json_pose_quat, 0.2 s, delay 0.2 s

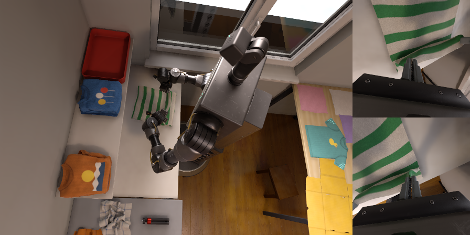R 349 -168 81, -25 -8 -97, 10 -99 5, 4. L 287 31 80, -3 -44 -90, -11 -89 44, 4. Base. Camera 172 513 1434, 2 -36 -93, -89 -42 14
{"right": {"position": [0.349, -0.168, 0.081], "rotation": [0.032, 0.990, 0.045, -0.127], "gripper": 0.004}, "left": {"position": [0.287, 0.031, 0.080], "rotation": [0.224, 0.973, -0.057, -0.002], "gripper": 0.004}, "base": [0.000, 0.000, 0.000]}

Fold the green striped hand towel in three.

{"right": {"position": [0.352, -0.168, 0.078], "rotation": [0.033, 0.990, 0.043, -0.132], "gripper": 0.006}, "left": {"position": [0.290, 0.032, 0.078], "rotation": [0.225, 0.973, -0.053, -0.006], "gripper": 0.000}}
